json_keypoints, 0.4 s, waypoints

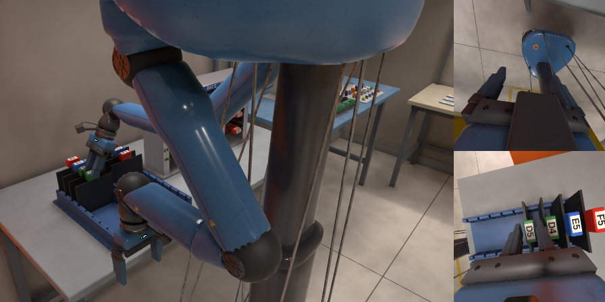R 590 72 148, 1 48 -88, 100 -2 0, 31. L 151 216 124, 0 0 -100, 0 -100 0, 94. Base. Camera -419 608 792, 56 -69 -45, -76 -65 5
{"right": {"points": [589.4, 14.6, 253.3, 565.1, 72.3, 147.9, 615.6, 71.5, 147.9]}, "left": {"points": [151.1, 215.6, 244.0, 150.9, 158.9, 123.9, 150.8, 272.9, 124.2]}, "base": [0.0, 0.0, 0.000]}

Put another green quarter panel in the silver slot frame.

{"right": {"points": [589.3, 14.2, 248.9, 580.3, 71.4, 143.4, 600.3, 71.1, 143.4]}, "left": {"points": [150.9, 215.6, 244.0, 150.8, 158.9, 123.9, 150.7, 272.9, 124.2]}, "base": [0.0, 0.1, 0.000]}
